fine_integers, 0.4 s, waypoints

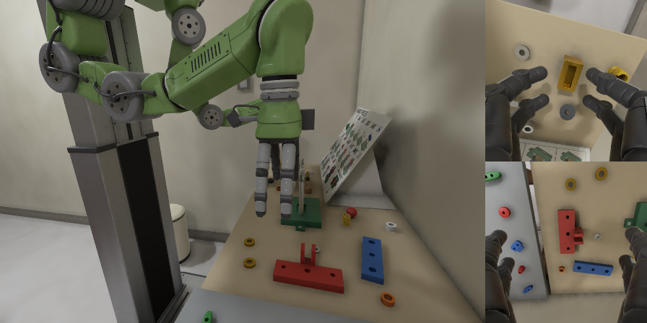R 460 -235 183, 0 0 -100, 0 100 0, 126, tips 18 -74 147, 18 74 147, -18 74 147, -18 -74 147. L 373 394 55, 0 0 -100, -23 97 0, 42, tips 18 29 146, 18 -29 147, -18 -28 147, -18 29 147. Base. Camera 513 -601 345, -30 91 -28, 95 29 -6
46012,-23501,18330,16,31414,-44,12610,1842,-7393,14663,1842,7384,14666,-1842,7382,14666,-1842,-7380,14667,37311,39431,5514,-3588,31187,-39,4183,1843,2914,14622,1842,-2868,14659,-1842,-2838,14673,-1842,2875,14682,0,0,0

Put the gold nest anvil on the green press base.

46052,-23470,18308,14,31419,-44,12610,1842,-7381,14669,1842,7362,14675,-1842,7362,14675,-1842,-7362,14675,37131,39629,5037,-1608,31390,1,4182,1843,2939,14627,1842,-2918,14711,-1842,-2875,14680,-1842,2864,14701,-8,-1,3
